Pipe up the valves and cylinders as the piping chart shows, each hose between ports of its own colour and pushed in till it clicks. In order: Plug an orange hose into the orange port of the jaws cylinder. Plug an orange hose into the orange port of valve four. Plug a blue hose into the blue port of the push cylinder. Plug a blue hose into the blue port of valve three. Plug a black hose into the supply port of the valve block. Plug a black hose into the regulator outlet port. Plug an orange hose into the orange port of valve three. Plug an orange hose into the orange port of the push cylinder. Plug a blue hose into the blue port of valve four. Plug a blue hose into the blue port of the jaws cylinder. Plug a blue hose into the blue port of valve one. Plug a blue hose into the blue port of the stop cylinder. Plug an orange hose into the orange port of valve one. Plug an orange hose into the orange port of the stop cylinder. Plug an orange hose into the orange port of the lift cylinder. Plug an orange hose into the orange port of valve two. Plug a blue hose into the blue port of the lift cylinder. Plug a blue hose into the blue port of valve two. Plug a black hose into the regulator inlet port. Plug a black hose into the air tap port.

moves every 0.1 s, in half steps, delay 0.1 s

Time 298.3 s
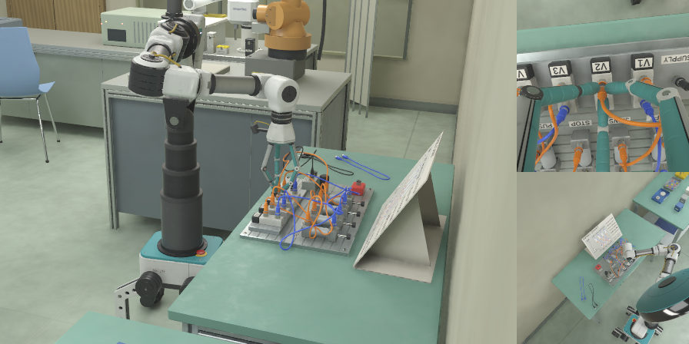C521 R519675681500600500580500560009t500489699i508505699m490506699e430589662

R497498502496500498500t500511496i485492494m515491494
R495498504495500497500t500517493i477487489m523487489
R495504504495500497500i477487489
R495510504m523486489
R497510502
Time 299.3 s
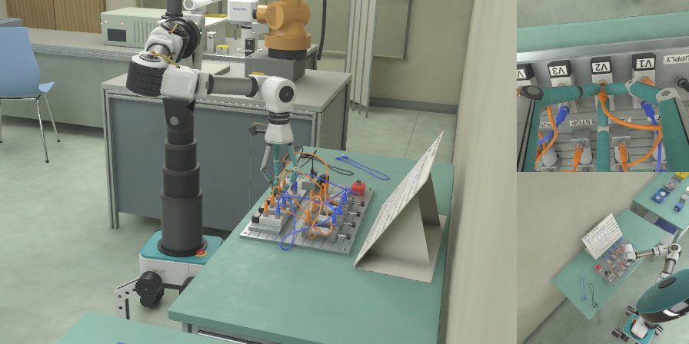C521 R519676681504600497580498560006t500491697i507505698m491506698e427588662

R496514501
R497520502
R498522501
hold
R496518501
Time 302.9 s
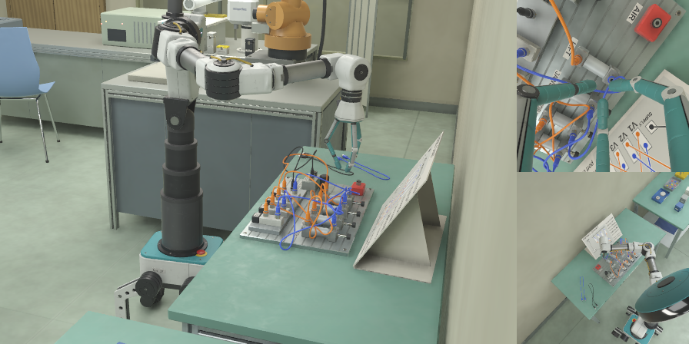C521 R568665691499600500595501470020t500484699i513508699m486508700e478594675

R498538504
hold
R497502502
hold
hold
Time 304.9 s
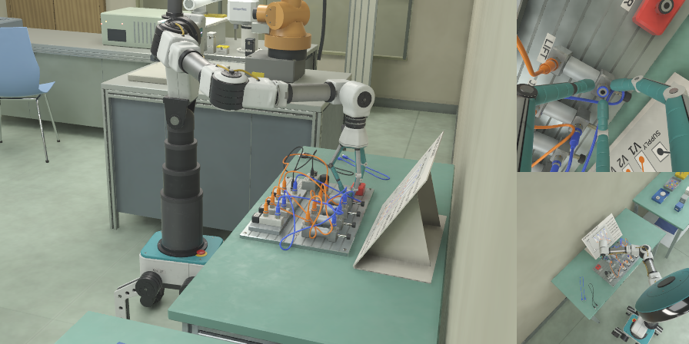C521 R572680690500600500595500469023t500482699i515509699m485509699e481601678

R485504507
R479500509
R479496509m500498500
R485478507
R492460506t500502500i499499500m501498500
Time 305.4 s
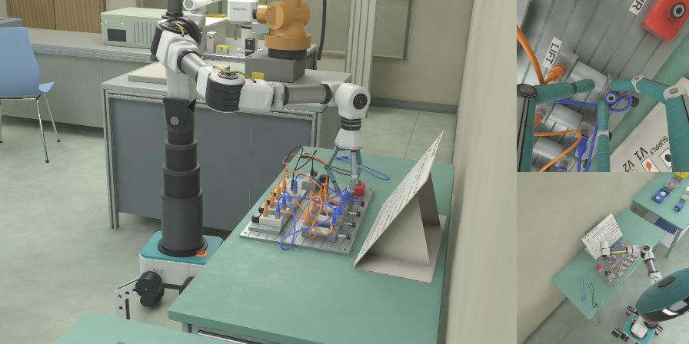C521 R569680691500600500595500469023t500482699i515509699m485509699e478601676

R501448512t500504499i495497499m506497498
R506444518t500501500i499499500m501500500e508476501
R512446521t500504499i494497498m506497498
R512448521500500500500t500499501i502501501m498501501
R508464517
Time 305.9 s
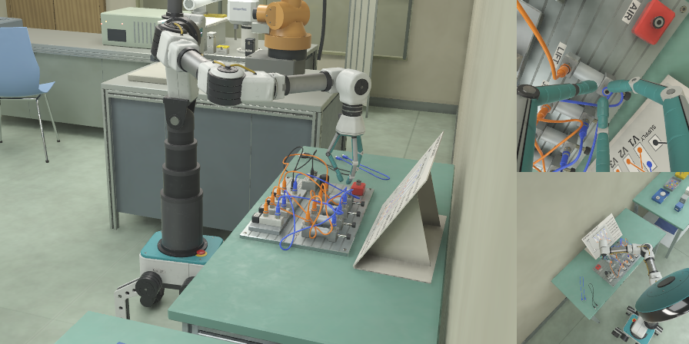C521 R571669694500600500595500469013t500486699i511506698m490506698e480596676

hold
hold
hold
R497468502
R499442508500502500500
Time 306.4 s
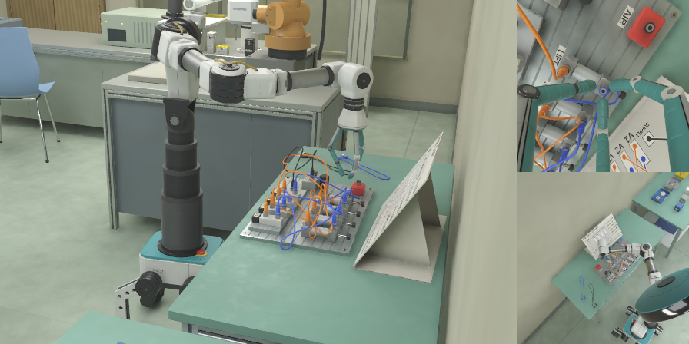C521 R571666695500600500595500469019t500484700i514508700m486508699e481595676

R503424539504506502500
R505432575507510505500
R510452607506514508500
R511474624506514508500e550492534
R509488631507516509500
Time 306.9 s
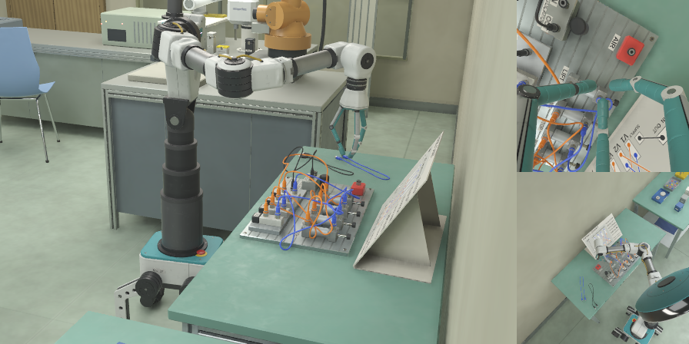C521 R573654711497600504592504462019t500484700i514508700m486508699e488592681

R510494632507516509500
R510496632507516509500
R511498634507514509500
R510498632507514509500
R510498632506514508500e554504559
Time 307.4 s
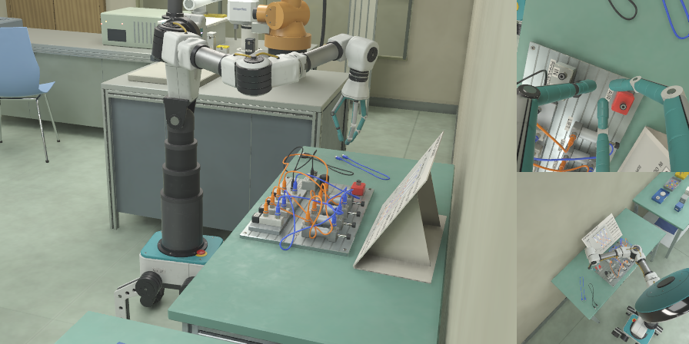C521 R575654741490599510587513452019t500484700i514508700m486508699e501593692

R510498632506516508500e555502564
R511498634506516508500e553502568
R511500634507516509500
R510498632507514509500
R510498632506514511500
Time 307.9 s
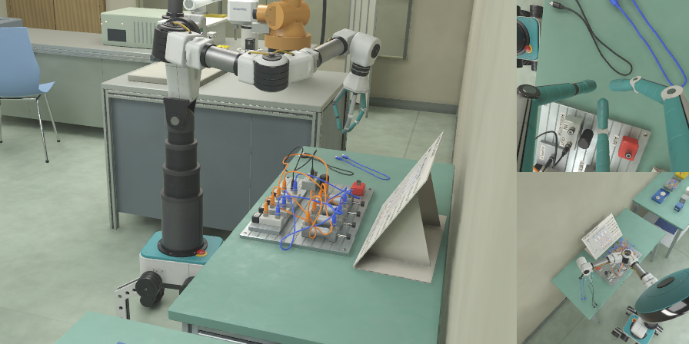C521 R577654771484597516579522443019t500484700i514508700m486508699e513594708

R510502632505514509500
R510518629505514509500
R510538619505516509500e532518582
R506570592505516509500
R504596563505514509500
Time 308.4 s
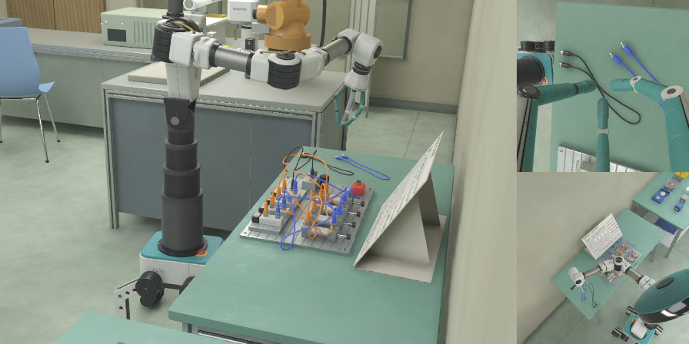C521 R579660798479595521570530435019t500484700i514508700m486508699e521597727

R503618533505510506500
R501622514504508505500
R498606504
R497578502
R498542501
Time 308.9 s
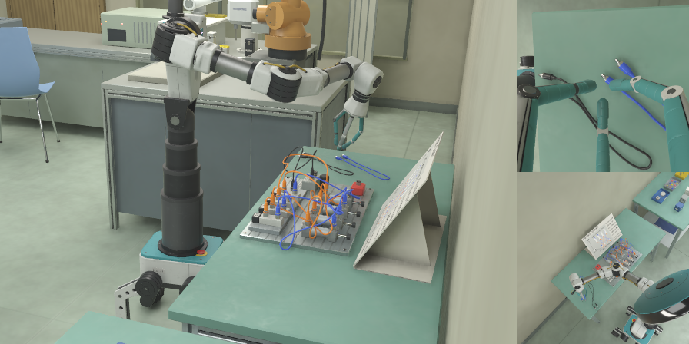C521 R580684802476594525564535432019t500484700i514508700m486508699e520610733

hold
R498502501
hold
hold
R500506503499508498500t500502500i498499500m501499500e499498496
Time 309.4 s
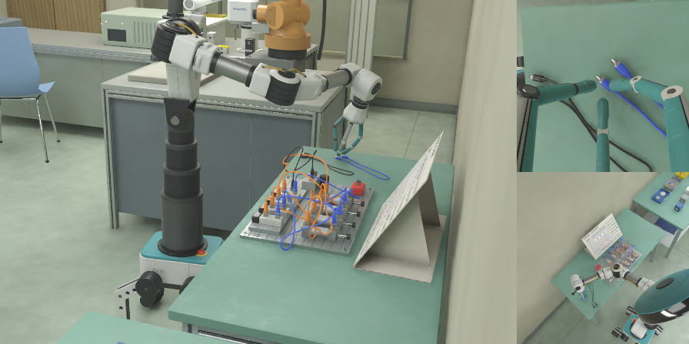C521 R580687802476594525565534432019t500484700i514508700m486508699e520611734

R502514503499516498500t500505498i494497498m505497498
R502520503499516498500t500502500i498499500m501499500
R500520503
R498516504i502501501
R497510505
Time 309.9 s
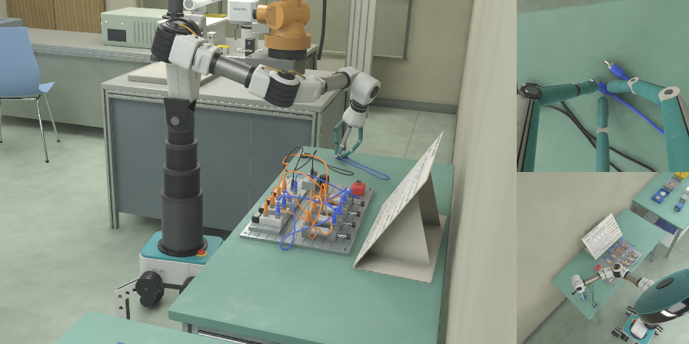C521 R580691803479594526559534427015t500486700i512507699m488507699e519612733

R495508507
R493506508
R493506508
R493506508t500499500
R493506508
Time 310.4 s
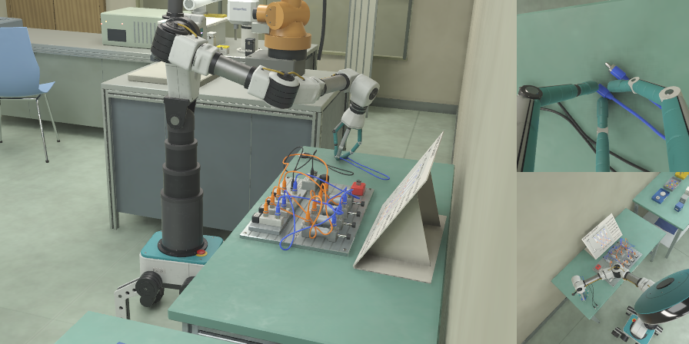C521 R580692804479594526559534427015t500487699i512507700m487507699e519613733

R491506507t500502500i498499500m502499500
R492504506500500500500t500499500i496498500m504498500
R492504506i496498500m504498500
Ri499500500m500501500
R495502507t500505499i496498498m504498498
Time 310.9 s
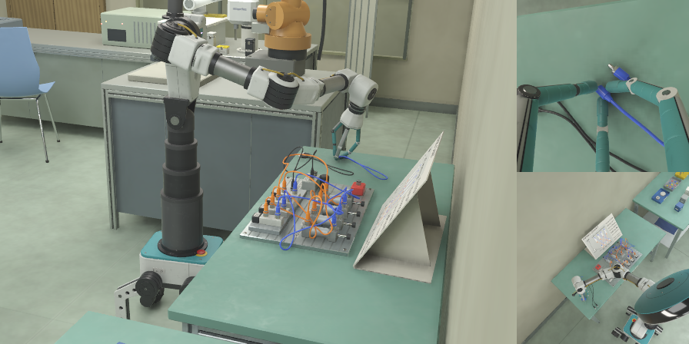C521 R579692805479594527559534427013t500485699i510505700m489506700e519614733

R497496505
R497486502t500504499
R497466502i495497498m505496498
R498452501
R498460501
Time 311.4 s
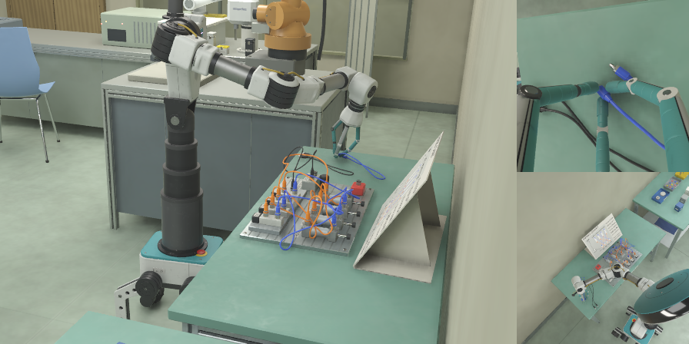C521 R579688805479594526559534427011t500488698i510505699m489506699e519612732

R498478501
hold
hold
hold
R504474492t500503499m506497498
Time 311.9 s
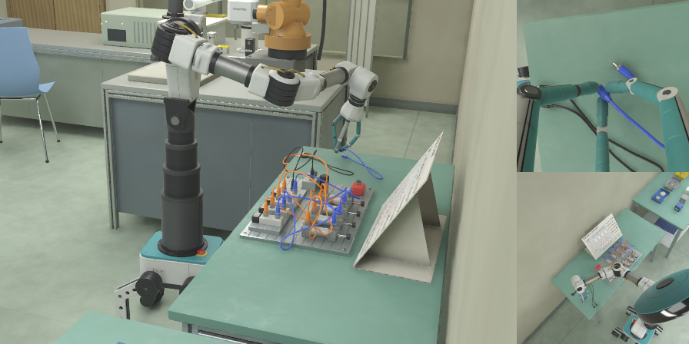C521 R579685805479594526559534427011t500488698i510505699m489506699e519611731

R508448478500498500500t500504499i494497498m506496498
R513426459502492496500
R512424444501486492500m506496498e496458460
R511434433504476486500e489462447
R506450427504468482500m507497498
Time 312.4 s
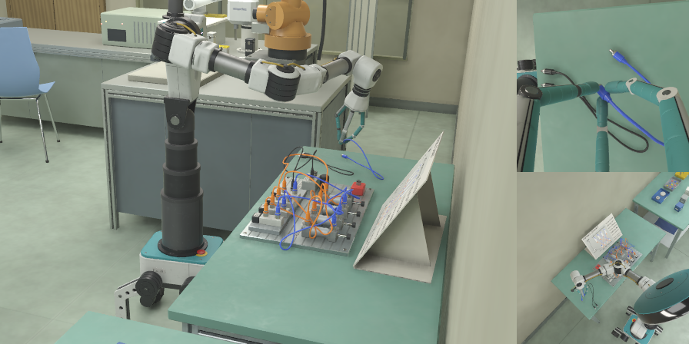C521 R582672795481595526566532432010t500488698i509505699m489505699e519604724

R504466421504462479500
R503476419504462479500
R503480416504460479500
R503482416504460479500
R501482418503460478500
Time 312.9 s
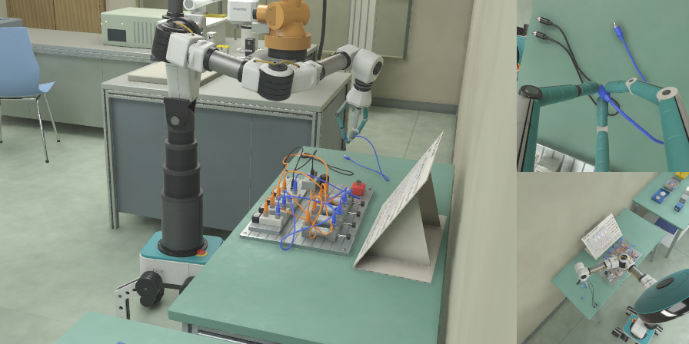C521 R583666777490596525588521456010t500488698i509505699m489505699e512602710

R500484416501462479500
R500484416500462477500e460490443
R497486416500460477500
R493488417498460478500
R487490416498460478500
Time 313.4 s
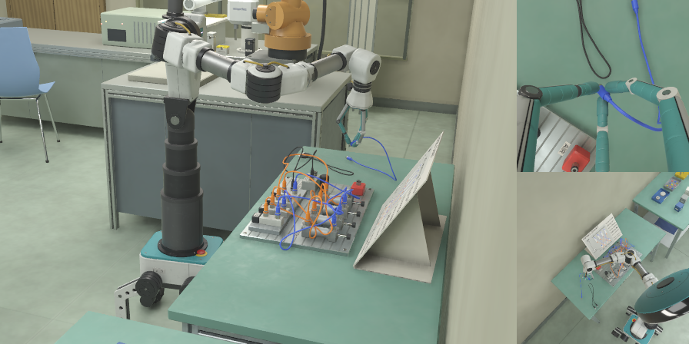C521 R584664757499597524599505486010t500488698i509505699m489506699e503600697

R483492417497460480500
R480492416497460480500
R477494419495460478500
R476496417495462478500
R473498417494462479500e436492448
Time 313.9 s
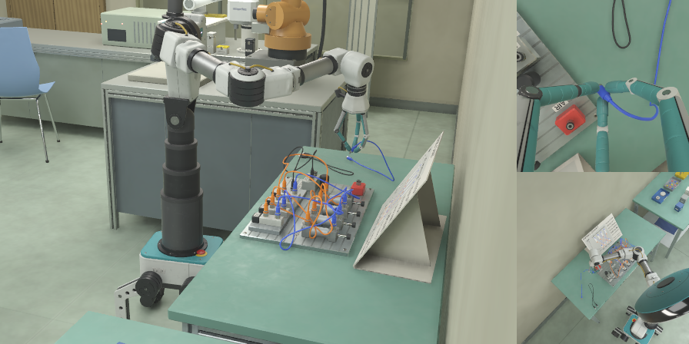C521 R581663738508597523598488517010t500488698i509505699m489506699e490600684

R471498418494460479500
R473496420494460479500
R474498419492460481500
R476498417491462479500
R477500416491462479500
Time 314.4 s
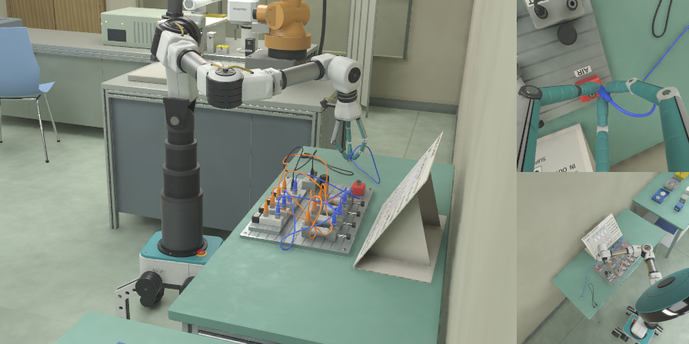C521 R576663719517596522585474546010t500488698i509505699m489506699e476599674

R480502414491464482500
R484504408492468483500
R489512399494480489500
R491524395
R495536420e485500494
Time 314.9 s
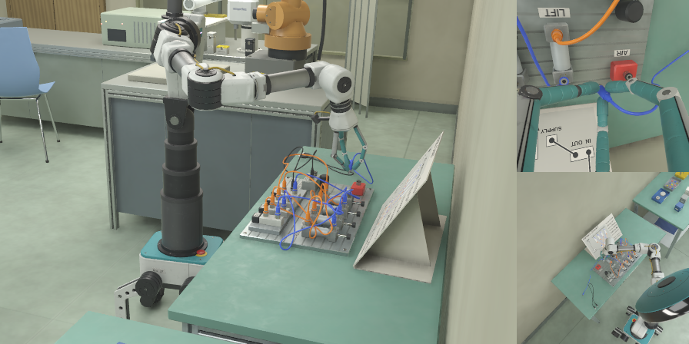C521 R573665697523595521571469563010t500488698i509505699m489506699e465598669

R501544456
R502532486497500500500i493498498m506496498
hold
hold
hold
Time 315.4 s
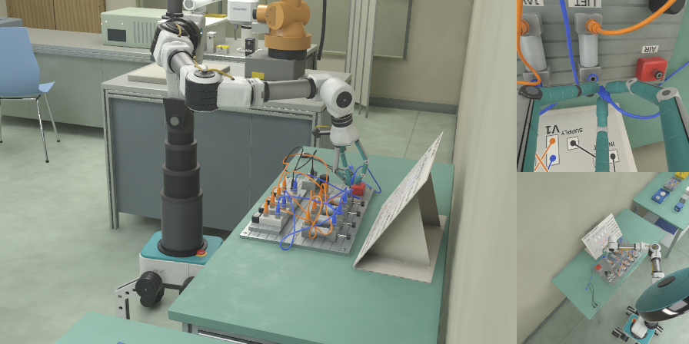C521 R573672691523595521571469564010t500488698i509505699m489505699e464599669

hold
R498508501
R498516501
R498520501
R498514504
R498506504
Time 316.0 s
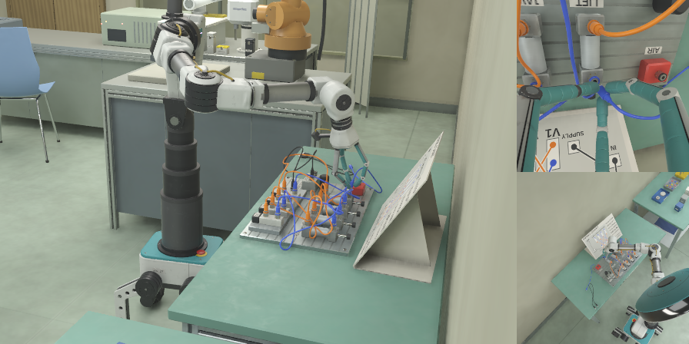C521 R573675690523595521571469564010t500488698i509505699m489505699e465600669

hold
hold
R498500501495500504500
R500498503490500510500
R501498504484500518500
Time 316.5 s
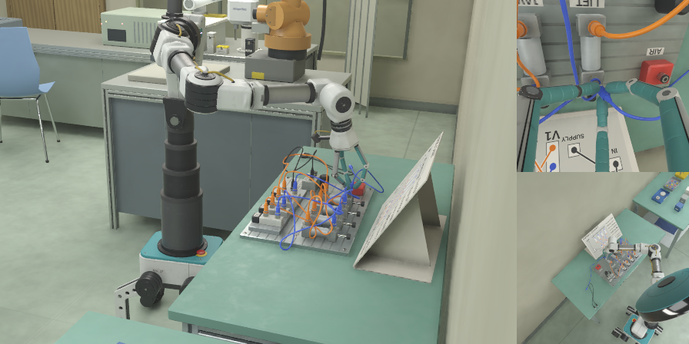C521 R573675690522596519571471564010t500489698i509506699m489506699e466600670

R501496504477500526500
R501498504474500531500m508496497
R501498504474500528500t500501500i494496498m508497497
R501498504480500520500
Rm507498498
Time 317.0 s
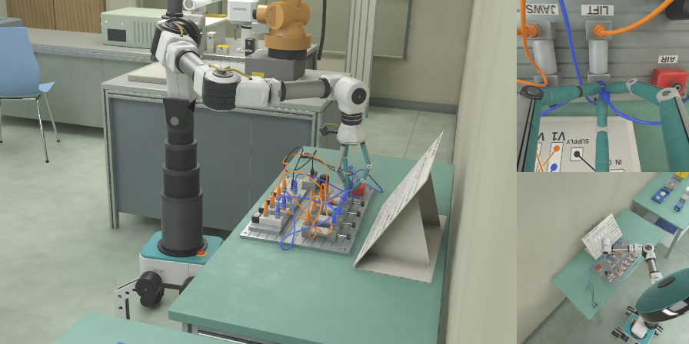C521 R573675690503600503574496567009t500490698i509505699m490505699e480600677

hold
Ri493498498
hold
Rt500502499i492497497m508497498
R495500497509500495500t500507497i487494495m513494495
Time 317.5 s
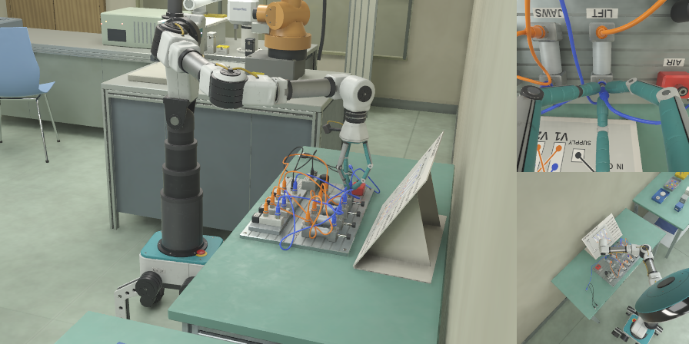C521 R573675690500600500574500567009t500490698i509505699m490505699e481599677

R492500493519500488500t500509496i483492493m517492493
R491502492520500487500i482492493
R493506495m517491493
R497510500t500507498
R500514503
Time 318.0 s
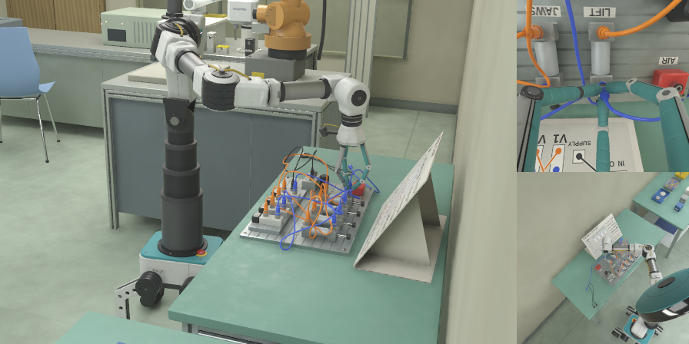C521 R572676689507599510574488567007t500492697i509505699m491506699e475600674

R498512501
Ri483493493
hold
hold
R494510502501500494500t500509497i479491491m520490492
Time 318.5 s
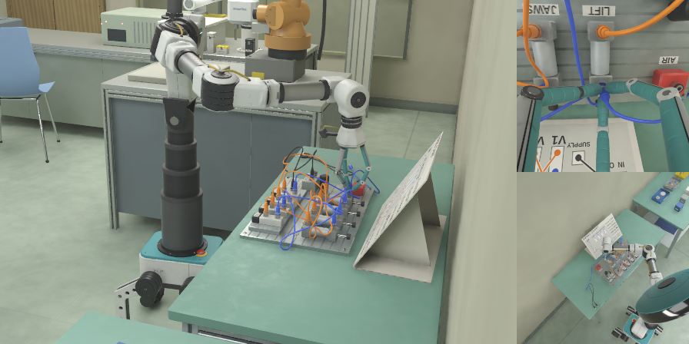C521 R572677689507599510574488567007t500492697i509505699m491506698e475601674

R493510501501500489500t500512495i474488488m525488489
R493512501t500513495m525487488
R494516502501500494500i474488488m526487488
R497520502
R497522502i474488489m525487489
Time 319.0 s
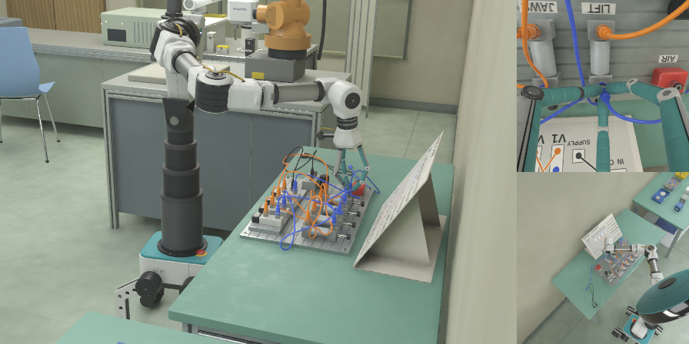C521 R572677689513599511573483567006t500493696i508506698m491506698e471601672

R496522501
Ri476485489m524485489
hold
hold
R496510501502500496500
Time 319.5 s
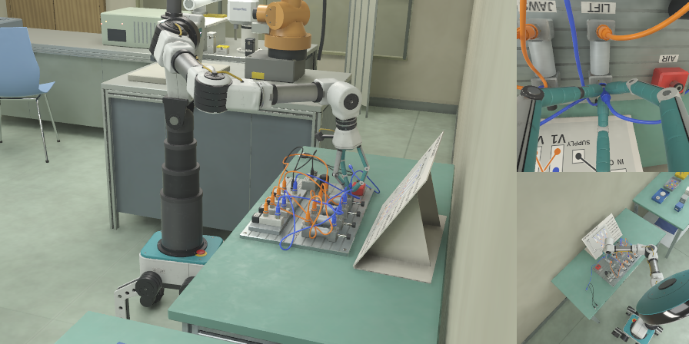C521 R572678689513599511573483566006t500493696i509505698m491505698e471602672

R494500502503500490500
R494500502
R496500501501500494500
R497504502
R497510502
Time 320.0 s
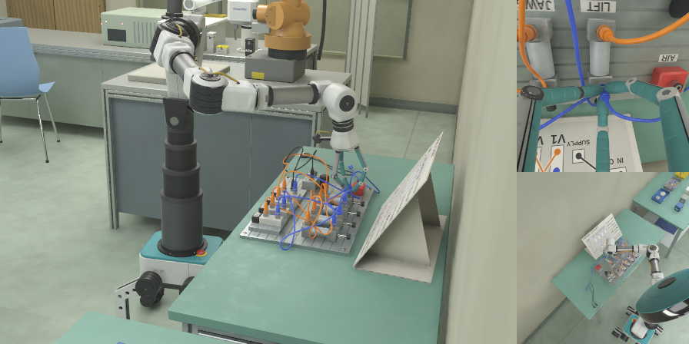C521 R572678689518598512572479566006t500493696i509504698m491505698e467602671

R497514502
R498518501
hold
hold
R498508501t500510496i481490492m518489492
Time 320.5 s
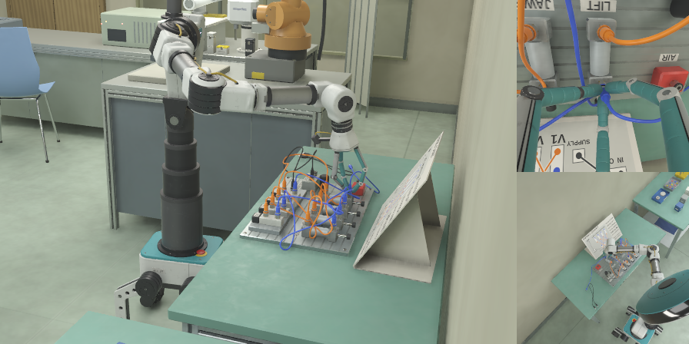C521 R572678689519597512572478566006t500493696i509505698m491505698e467602671

R500498503500500500500t500503499i493496498m506496498
R500496503t500499500i501500500m499500500
Rt500499500i501500500m499500500
R498494504t500498500i501501500m499501500
R498488504
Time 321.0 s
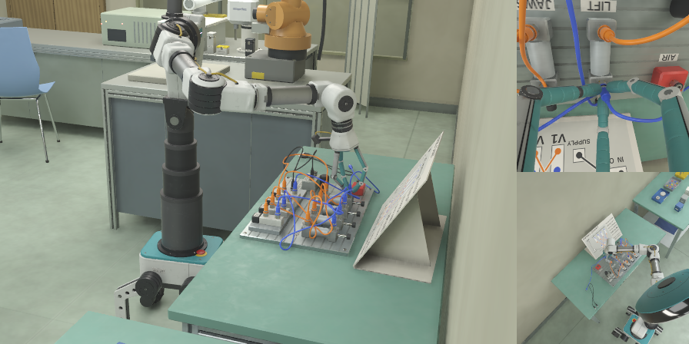C521 R572678689518597512572478566010t500491696i511506699m489506699e467602670

R498472504
R500458503t500501500e500482497
R500440503e500478497
R499428508t500500501i502501500m499500500e503474498
R504424538t500496501m498501500e511478501
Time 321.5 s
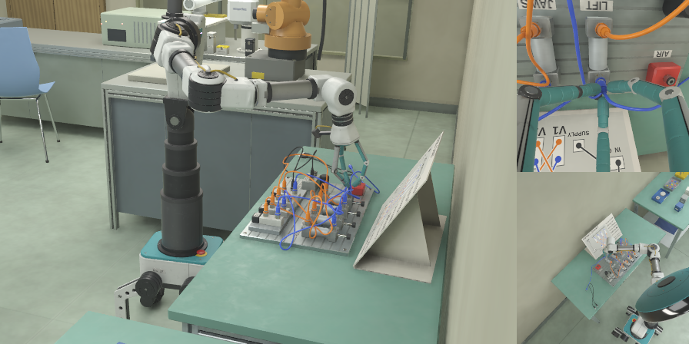C521 R572670689519597512572478566011t500491697i511506699m489507699e467598670

R509428567500502500500t500495502i502501500
R512450577505514503500t500495502m498501501
R513470574508528507500i501501501
R509488567510538510500
R509494564513542510500t500499500
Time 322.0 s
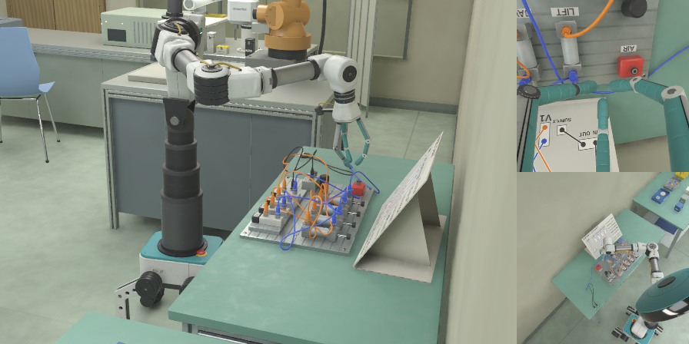C521 R574659702518597513579478557019t500485699i514508699m486508700e473596672

R509498564513544510500
R509498564511544511500
R509498564511542511500
R511496563511542511500
R510496561511542511500e529502518
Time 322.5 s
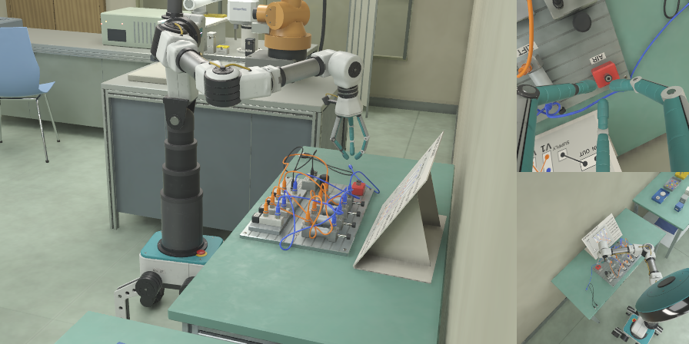C521 R577659716515597517595481526020t500484699i514508700m486508700e480598676

R509498564511542511500e529500518
R509498564509542511500
R509498564509542511500
R508498562510542513500
R508498562510542513500
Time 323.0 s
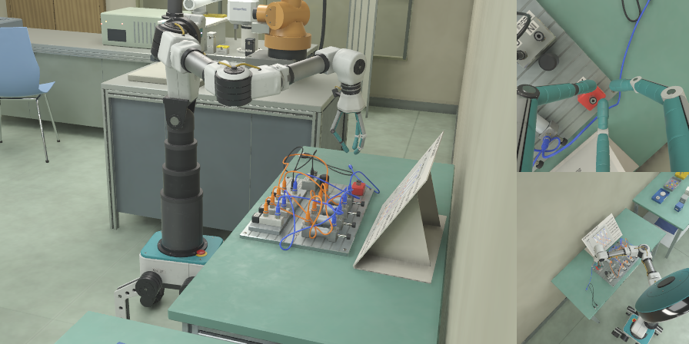C521 R579659730512597520599489492020t500484699i514508700m486508700e487598681

R509498564508542514500
R509496564508542514500
R511496565508542514500
R509498564508542514500
R509498564508542514500
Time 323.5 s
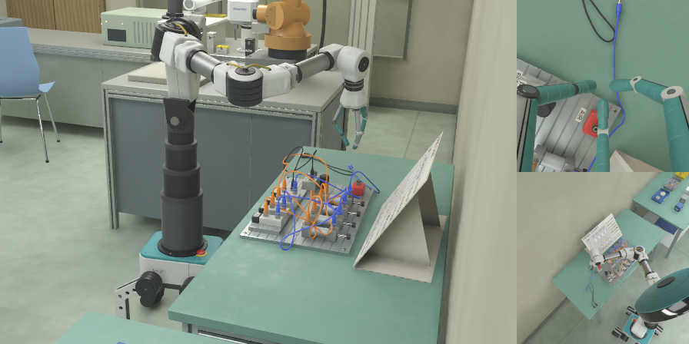C521 R581659744508597523592502460020t500484699i514508700m486508700e494600687

R508498562508542514500
R510498561508542514500
R508498562507542515500e529500531
R509498564507542515500
R509498564507542515500
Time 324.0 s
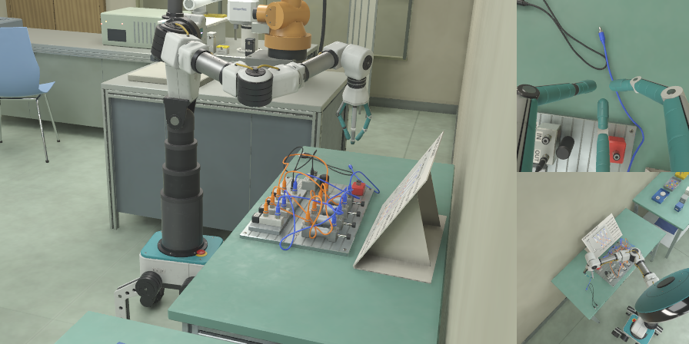C521 R583659758505596527573515433020t500484699i514508700m486508700e501601694

R509502564507542515500
R510506561505542516500
R510512561505542516500
R507520558505542516500
R507532551505542516500
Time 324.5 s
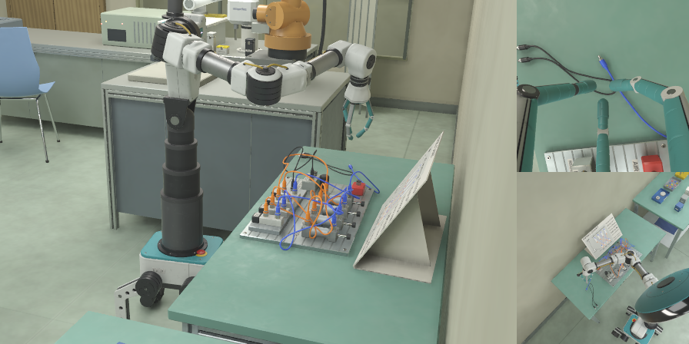C521 R586660772502595530545526414020t500484699i514508700m486508700e507603703

R505542542505542516500
R505550532504542518500
R503558520504540518500e504526518
R501574512504532515500e497532512
R499586506503522510500e493538511
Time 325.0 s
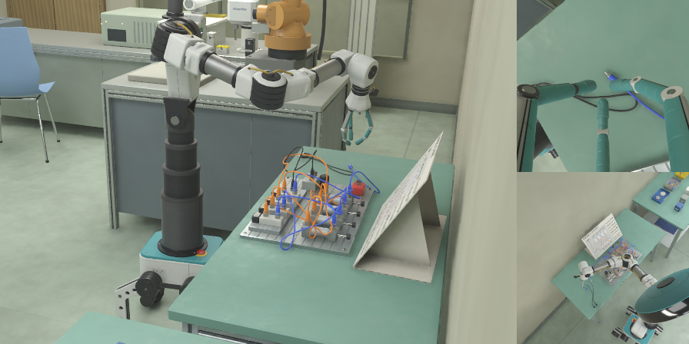C521 R587672780499594533512533406020t500484699i514508700m486508700e509609708

R498582501501512504500
R497566502
R498538501
hold
hold
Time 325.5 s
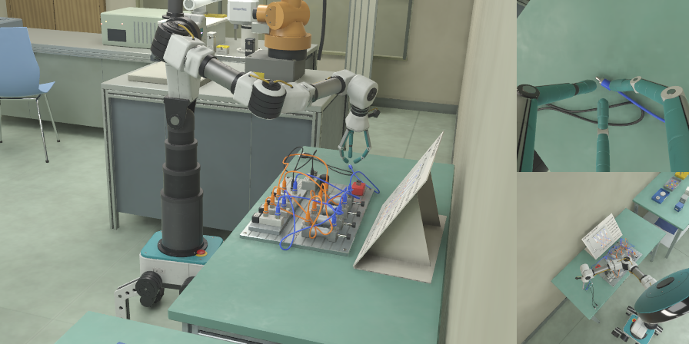C521 R587686780498594534503534406020t500484699i514508700m486508700e508615710

hold
hold
R501506502500492500500t500501500i497498499m503498499
R504514502500486500500t500504499i494496498m506496498
R504520502500486500500t500501500i498499499m502499499
R502520503t500503499i496497499m504498499
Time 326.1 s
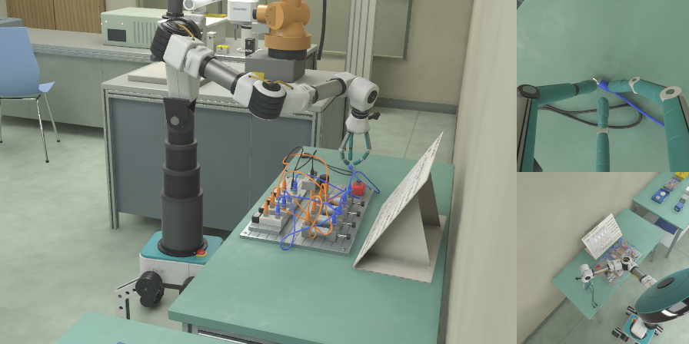C521 R588688780497594534508534406012t500486699i510506698m490506698e509615711

R499514506t500499501i503501501m498501501
R498510507
R498506507t500499501i503502501
R498506507
R496504508
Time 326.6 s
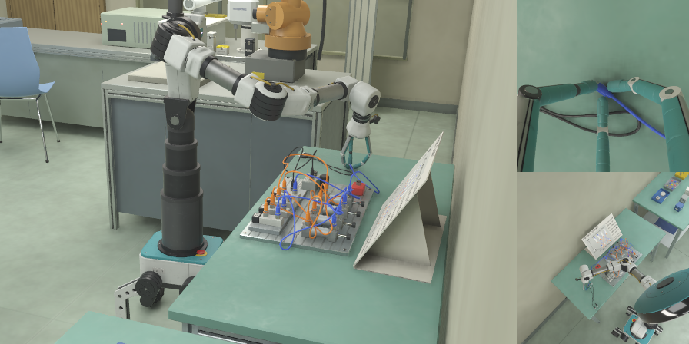C521 R588692780496594534510534407015t500486700i512507699m488507699e509617713

R497506510
R497506510500500500500
R496506508i498499500m502499500
R496504508i496498500m504498500
R496504508
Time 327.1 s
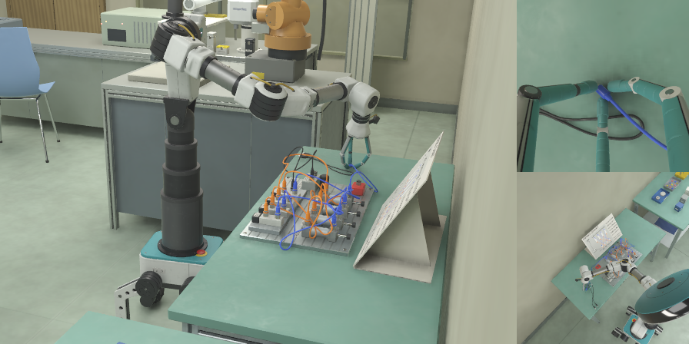C521 R588692782496594534510535407014t500486699i511506699m489506699e509617713

Rt500501500i499499500m501499500
R498502507t500504499i495497498m505497498
R498496507
R497486505
R497468505t500502500
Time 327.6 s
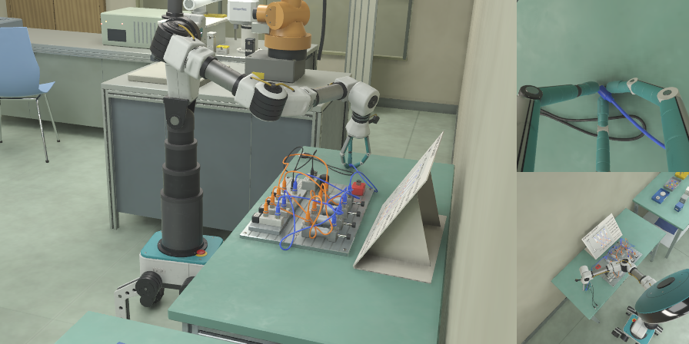C521 R587691783496594534510534407011t500488699i510506700m490506700e509617713

R498454504
R498460501
R498478501m505498498
Ri495499498
hold
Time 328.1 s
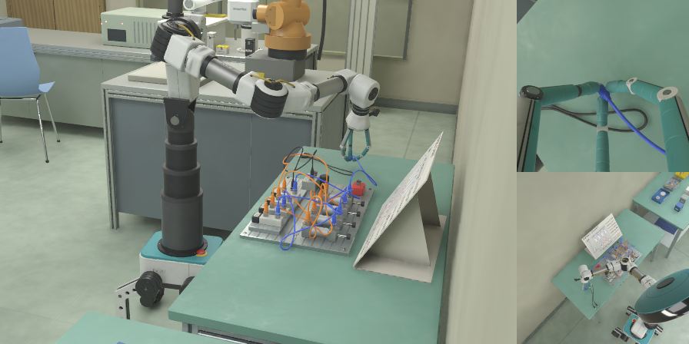C521 R587685783496594534510534407010t500488699i510505699m490505699e510615712

hold
R498470497m505499498e502482493
R500440490t500502499i494498498m507498498e503468485
R501408479499498498500i493498498e503454478
R498396471500492497500t500502499e500452474
